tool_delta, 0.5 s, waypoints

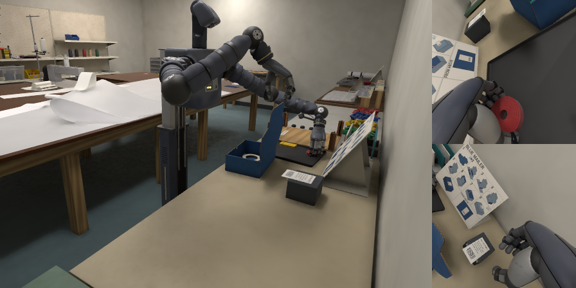R 226 172 998, 0 100 0, 100 0 -9, 31, tips 15 24 124, 21 70 125, 4 70 126, -13 71 121, -28 72 109. L 537 529 1405, 0 100 0, 34 0 94, 63, tips 15 -9 124, 21 -86 125, 4 -88 125, -13 -83 122, -28 -84 109. Base. Camera 1347, 1 34 94, 100 -3 0

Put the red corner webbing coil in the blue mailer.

R500500500500500500501t500500500i500500500m500500500r500500500l500500500 L500500443500500500485t501483499i500511500m500507500r500502500l500502500 B500500500
